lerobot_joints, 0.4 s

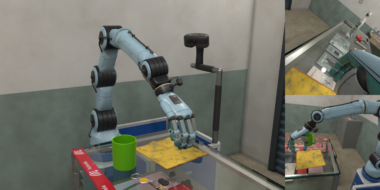R joints -87 4 20 83 9 37 -14, 244 703 976, -1 0 -100, -10 99 0, 52, tips 18 21 148, 25 91 149, 5 91 149, -15 91 145, -33 94 130. Camera 804 1464 1370, -46 -85 -25, -88 48 0
{"j1.pos": -87.5, "j2.pos": 4.2, "j3.pos": 19.9, "j4.pos": 82.6, "j5.pos": 9.0, "j6.pos": 36.9, "j7.pos": -13.7, "grip.pos": 46, "thumb_x.pos": 17.9, "thumb_y.pos": 20.8, "thumb_z.pos": 147.6, "index_x.pos": 24.8, "index_y.pos": 90.7, "index_z.pos": 149.2, "middle_x.pos": 4.9, "middle_y.pos": 90.9, "middle_z.pos": 148.7, "ring_x.pos": -14.8, "ring_y.pos": 91.2, "ring_z.pos": 144.7, "little_x.pos": -32.7, "little_y.pos": 93.6, "little_z.pos": 130.0}

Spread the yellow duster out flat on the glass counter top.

{"j1.pos": -90.9, "j2.pos": 4.4, "j3.pos": 19.8, "j4.pos": 82.2, "j5.pos": -14.9, "j6.pos": 38.4, "j7.pos": 23.9, "grip.pos": 46, "thumb_x.pos": 17.9, "thumb_y.pos": 21.1, "thumb_z.pos": 147.6, "index_x.pos": 24.8, "index_y.pos": 90.8, "index_z.pos": 149.2, "middle_x.pos": 4.9, "middle_y.pos": 91.6, "middle_z.pos": 148.8, "ring_x.pos": -14.8, "ring_y.pos": 91.0, "ring_z.pos": 144.7, "little_x.pos": -32.7, "little_y.pos": 94.5, "little_z.pos": 129.9}
